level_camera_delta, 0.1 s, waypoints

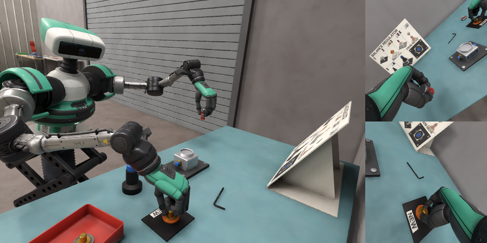R -1 375 435, 0 100 0, 100 0 -5, 5, tips 15 32 125, 15 60 126, 6 44 75, -10 41 66, -21 39 60. L 108 246 904, 0 100 0, -70 0 72, 15, tips 15 -30 124, 21 -60 126, 4 -60 126, -12 -53 122, -28 -55 109. Camera 399, 2 31 95, 100 -7 0

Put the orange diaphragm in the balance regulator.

R500500500500500500495t501510498i501493497m500500497r500500497l500500497 L500499500501500500486t500491497i500505498m500505499r500500500l500500500
